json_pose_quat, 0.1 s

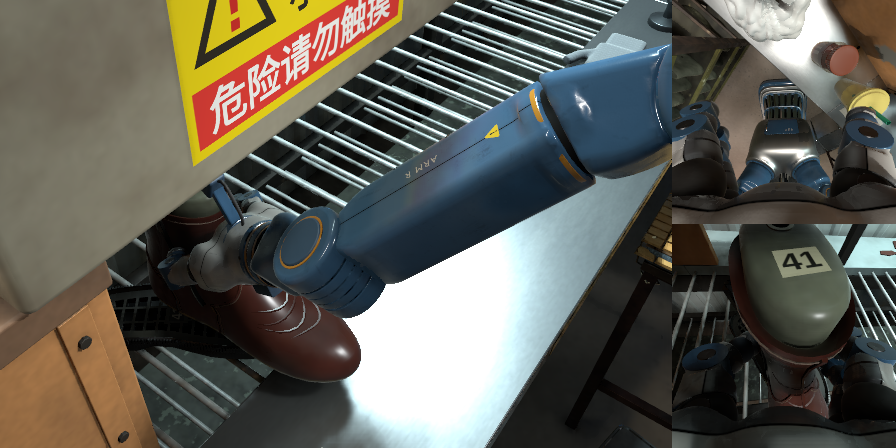R 336 -637 158, 50 -68 -54, -79 -61 3, 53, tips 0 -33 116, 14 42 117, -16 43 118. L 516 -32 328, 0 0 -100, 0 -100 0, 115, tips 0 72 116, 15 -71 117, -15 -71 117. Camera 283 -133 682, -11 -70 -71, -99 14 2
{"right": {"position": [0.336, -0.637, 0.158], "rotation": [0.223, 0.790, -0.380, 0.425], "gripper": 0.053, "thumb": [0.000, -0.033, 0.116], "index": [0.014, 0.042, 0.117], "middle": [-0.016, 0.043, 0.118]}, "left": {"position": [0.516, -0.032, 0.328], "rotation": [0.000, -1.000, 0.000, 0.000], "gripper": 0.115, "thumb": [0.000, 0.072, 0.116], "index": [0.015, -0.071, 0.117], "middle": [-0.015, -0.071, 0.117]}}

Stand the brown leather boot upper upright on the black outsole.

{"right": {"position": [0.363, -0.641, 0.161], "rotation": [0.189, 0.819, -0.315, 0.442], "gripper": 0.038, "thumb": [0.000, -0.016, 0.109], "index": [0.018, 0.027, 0.114], "middle": [-0.014, 0.029, 0.115]}, "left": {"position": [0.516, -0.031, 0.328], "rotation": [0.000, -1.000, -0.001, 0.000]}}
